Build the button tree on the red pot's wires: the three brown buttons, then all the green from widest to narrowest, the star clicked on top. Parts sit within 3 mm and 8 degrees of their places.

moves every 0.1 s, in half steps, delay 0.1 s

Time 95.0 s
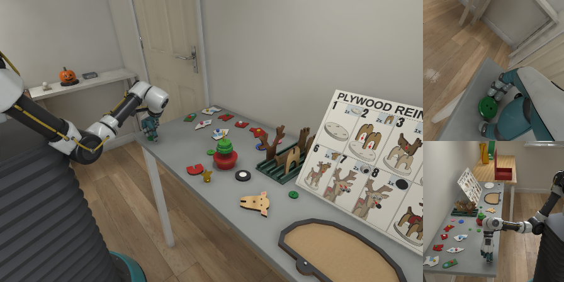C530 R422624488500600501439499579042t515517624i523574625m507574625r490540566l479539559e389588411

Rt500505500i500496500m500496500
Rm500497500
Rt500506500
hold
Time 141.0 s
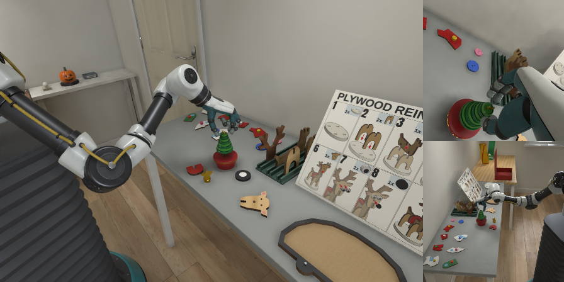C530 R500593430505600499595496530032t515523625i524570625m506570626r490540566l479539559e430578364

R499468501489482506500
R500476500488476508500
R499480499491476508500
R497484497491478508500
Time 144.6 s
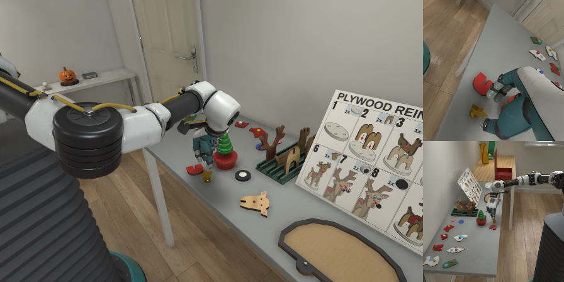C530 R484609409500600497453503588032t515523625i524570625m506570626r490540566l479539559e444543335

R497502500
hold
hold
R497512500
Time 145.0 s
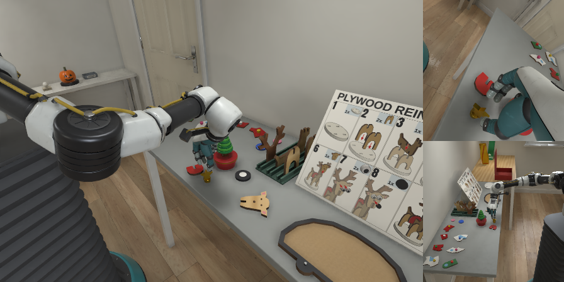C530 R484611409500600500450500587032t515523625i524570625m506570626r490540566l479539559e443544335

R497528500
R497536500
R497530500
R499524499
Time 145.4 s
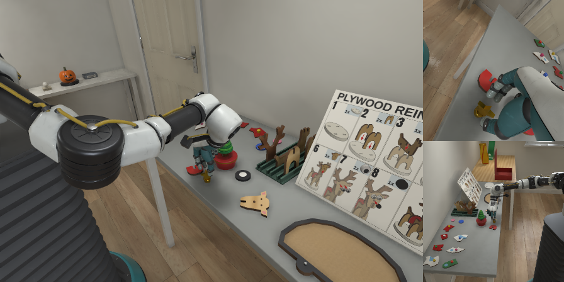C530 R484616409500600500450500587032t515523625i524570625m506570626r490540566l479539559e442549336

R497516500
R497508500
hold
hold
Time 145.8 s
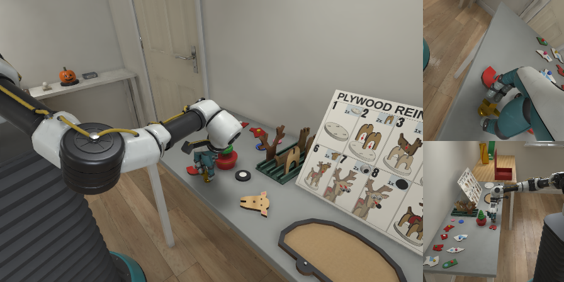C530 R483619409500600500450500587032t515523625i524570625m506570626r490540566l479539559e440553338

Rt500507500i500495500m500494500
hold
Rt500507500i500495500m500494500
Rt500506500i500495500m500494500
Rt500506500i500495500m500494500
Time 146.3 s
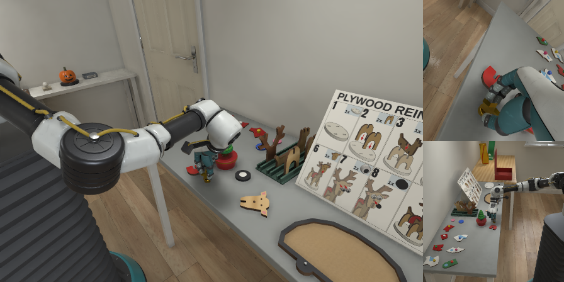C530 R483620409500600500450500587019t515530625i524565625m506564626r490540566l479539559e440553338

Rt500506500i500494500m500494500
Rt500506500i500494500m500494500
Rt500506500i500494500m500494500
Rt500503499i500494499m500494499
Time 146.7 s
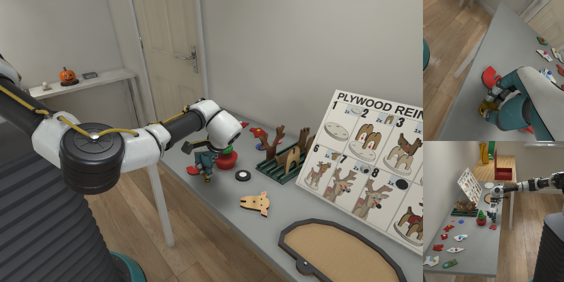C530 R483619409500600500450500587006t515537625i524558626m506557626r490540566l479539559e440553338

Rt501506498i499498499m500497498
Rt501512496i498497498m499496497r500500497l500500498
Rt502517494i498496498m499495497
Rt502515495i499494498m499494497r500500497l501500497
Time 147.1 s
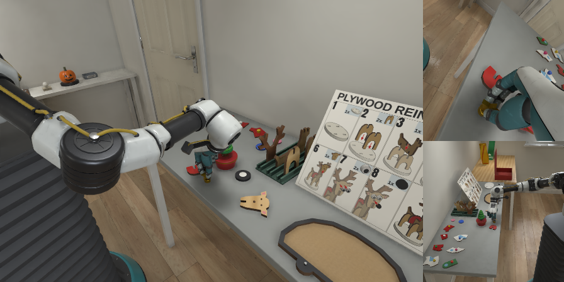C530 R483620409500600500450500587004t515538625i523557625m506556626r490540564l479539558e440553338

R497492500i499493498m500493497r500500497
R497488500t501513495l501501498
R499478501r500500497l500500498
R499470501
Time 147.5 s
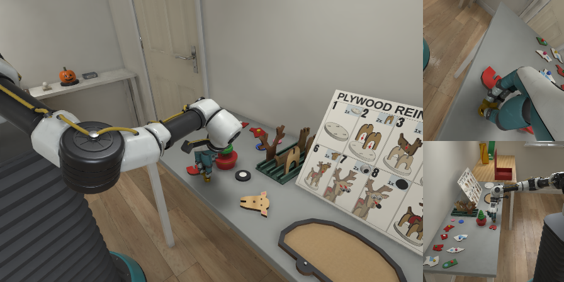C530 R483619408500600500450500587003t515538625i524557626m507556626r490540561l479540555e441552337

R497462500r500500497l500500498
R497460500
R497470500
Rr499501498l500501498
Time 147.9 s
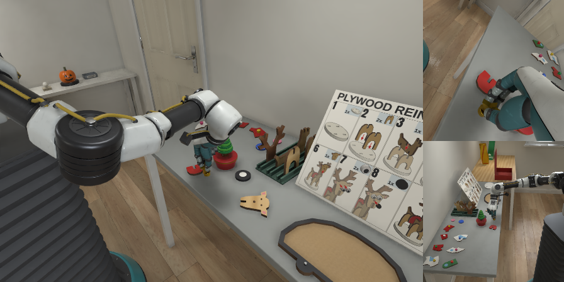C530 R484612409500600500450500587003t515538624i524557626m507556626r491540558l479540553e443546335

hold
hold
R500486506497504500500
R505474512492510500500r500502499l500501499
R510456522487520499500
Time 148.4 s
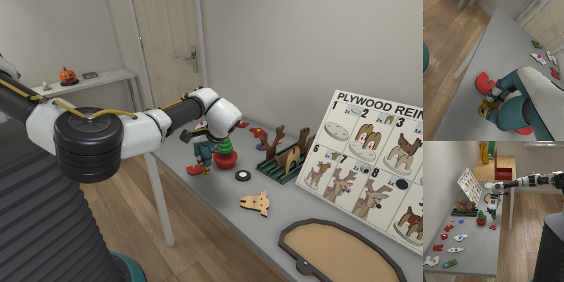C530 R484611409500600499451500587003t515538624i524557626m507556626r490541557l479541551e443545335

R514442529483528498500
R517430532481534497500
R519428533484538497500
R520430529488540495500
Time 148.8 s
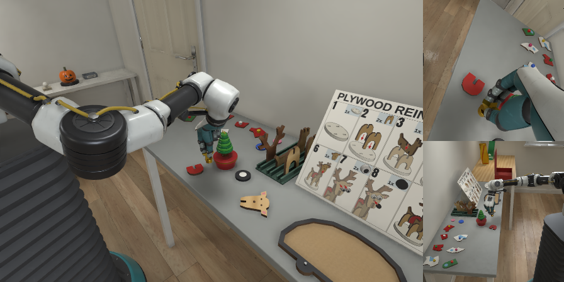C530 R487601413500599489466510593003t515538624i524557626m507556626r490543556l478542551e444545338

R519436527490540494500
R518446524493540493500
R516456525495540493500
R515462522498540493500
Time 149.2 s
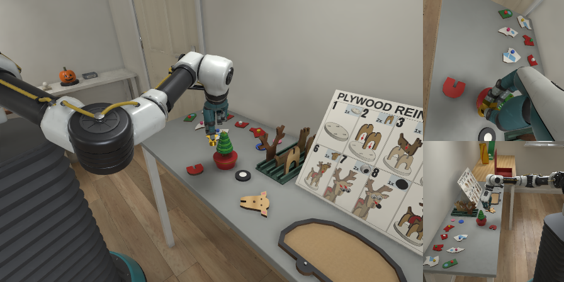C530 R491589418499598482492518598003t515538624i524557626m507556626r490543556l478542551e446547342

R515468522498542493500
R515472522501542493500
R515474522504540493500
R514476520505540491500
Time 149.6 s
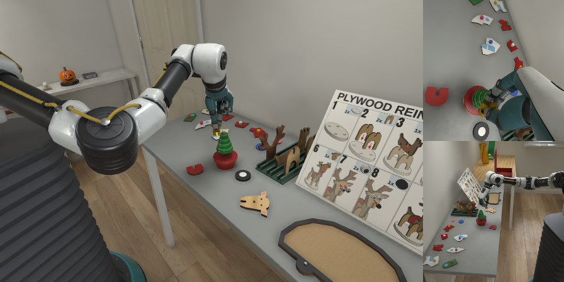C530 R494583423498598482521518596003t515538624i524557626m507556626r490543556l478542551e446550346

R512480519507538493500
R509486516508534494500
R508490512508528494500
R505492510507522495500
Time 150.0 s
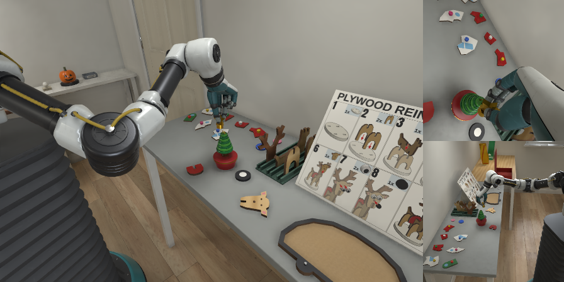C530 R497580427498599487545513588003t515538624i524557626m507556626r490543556l478542551e445554349

R505494507507520495500t501513496m499492496
R505496507505518497500
R503500505505516497500
R500500506505514497500
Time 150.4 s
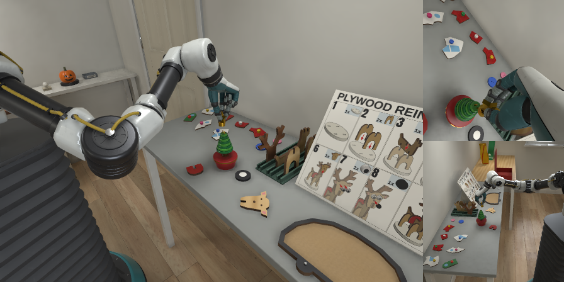C530 R499579428500600491558507581003t515538625i524557626m506556626r490543556l478542551e444556349

R500500503507514495500
R500502503507514495500
R500504503507516495500
R499510504508518497500
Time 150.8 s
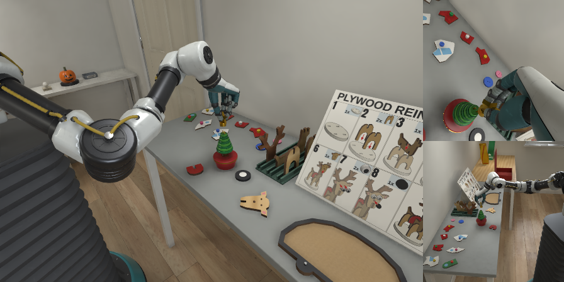C530 R500580429501600496566503575003t515538625i524557626m506556625r490543556l478542551e443557348

R497512503510518495500
R496514502510516495500
R497512500508512497500
R497508500507506498500
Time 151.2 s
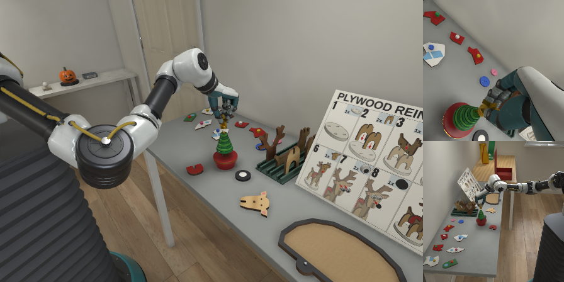C530 R500583430503600501574497567003t515538625i524557626m506556625r490543556l478542551e441559346

R497502500503502500500
hold
hold
hold
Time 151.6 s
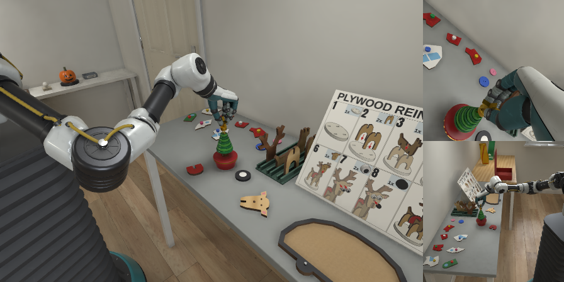C530 R500584430504600504576494565003t515538625i524557626m506556625r490543556l478542551e440558344

R497498500499502501500
hold
R496500502
R499502501
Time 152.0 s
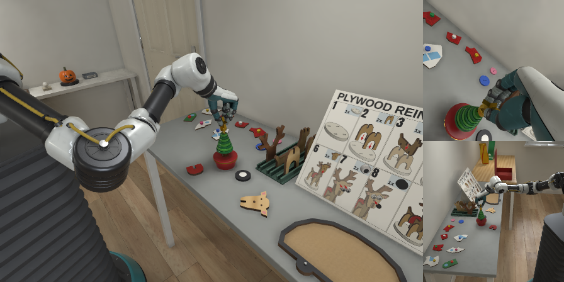C530 R500585430503600503576495564003t515538625i524557626m506556625r490543556l478542551e440559345

R499506501
R499506501
hold
hold
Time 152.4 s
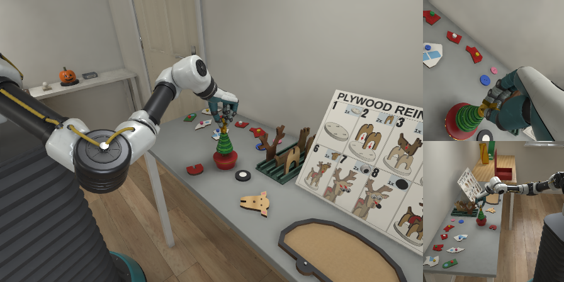C530 R500586430503600503576495564003t515538625i524557626m506556625r490543556l478542551e440560345

hold
R497500500
R497502500
R497506500
R497506500
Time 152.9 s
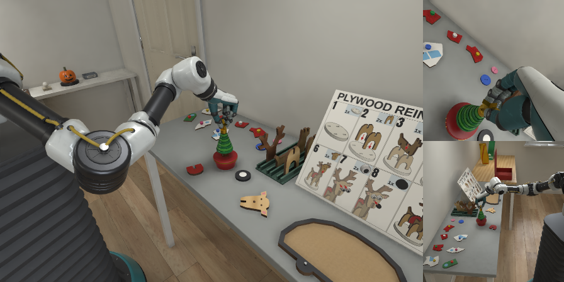C530 R500587430503600503576495564003t515538625i524557626m506556625r490543556l478542551e439561346

R497506500
R497508500
hold
hold
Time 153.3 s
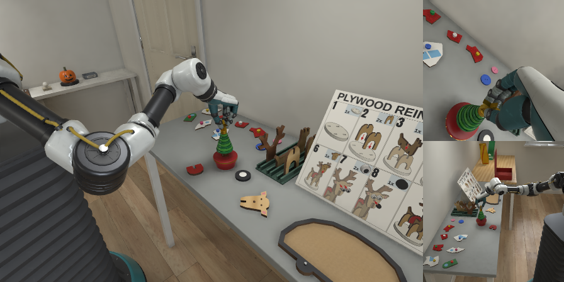C530 R500588430504600504576495564003t515538625i523557626m506556625r490543556l478542551e439561346

R497502500
R497498500
R497494500
hold
R496494502
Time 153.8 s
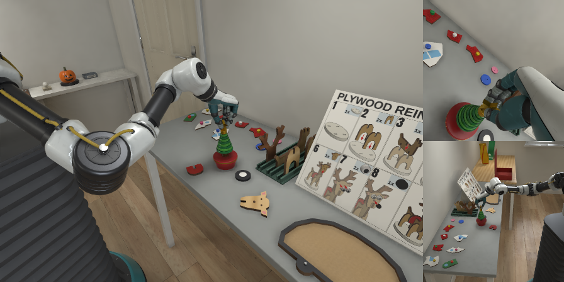C530 R500587430503600503576495564003t515538625i524557626m506556625r490543556l478542551e439561345

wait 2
R497496500t500510497i500495499m499495498
Rt500503499i500498499m500498499
R497498500t500499500i500501500m500501500
R497496500t500497500i500503500m500503500
R497484500t500495500i500505500m500505500
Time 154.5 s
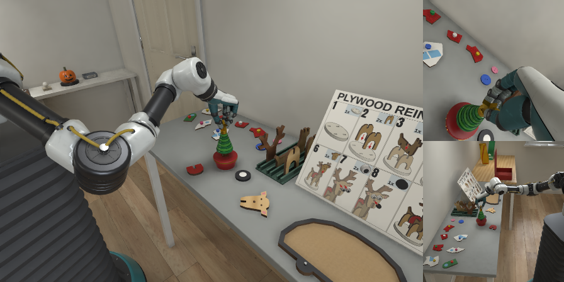C530 R500587430503600503576495564005t514537625i524558626m506557626r490543556l478542551e439561345

R497466500t501484499i500516499m500516499r500500503l500499504
R499440501t501487500i499512500m500513500r500499504l500499503
R500418503r500498507l501498506
R499408504i500501500m500502500r500499504l500500503
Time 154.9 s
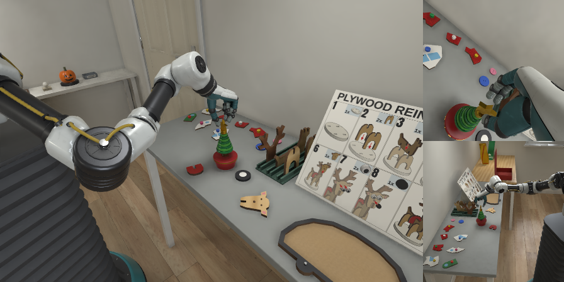C530 R500582430503600503576495564031t515525624i524571625m506570625r490542558l478541553e441558345

R497412503r500501503l500500503
R497430500r500500502l500500502
R497452497r500500502
R496472499
